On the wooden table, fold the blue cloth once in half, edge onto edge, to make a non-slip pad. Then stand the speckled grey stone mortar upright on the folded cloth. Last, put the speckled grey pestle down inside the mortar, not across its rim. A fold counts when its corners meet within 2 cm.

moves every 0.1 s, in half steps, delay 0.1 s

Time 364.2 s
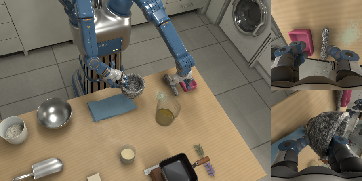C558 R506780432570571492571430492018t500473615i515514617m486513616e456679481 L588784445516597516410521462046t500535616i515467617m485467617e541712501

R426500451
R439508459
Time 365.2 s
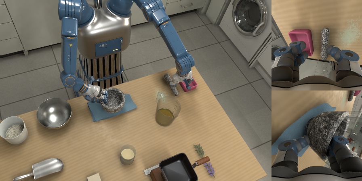C558 R483791416572569493569428492018t500473615i515514617m485513616e446693469 L588784445516597516410521462046t500535616i515467617m485467617e541711501

R498498502
hold
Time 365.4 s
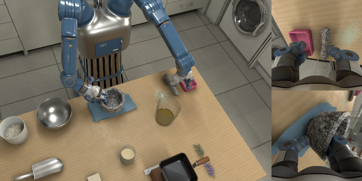C558 R483792416572569492568427493018t500473615i515514617m485513616e446693468 L588784445516597516410521462046t500535616i515467617m485467617e541711501

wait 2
R498492502
hold
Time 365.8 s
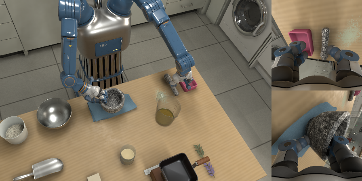C558 R483792416572569492568427492018t500473615i515514617m485513616e446694468 L588784445516597516410521462046t500535616i515467617m485467617e541712501

hold
hold
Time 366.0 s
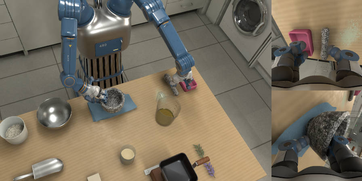C558 R483791416572569492568427492018t500473615i515514617m485513616e446693468 L588784445516597516410521462046t500535616i515467617m485467617e541712501

hold
R498492502i503486492m497487492
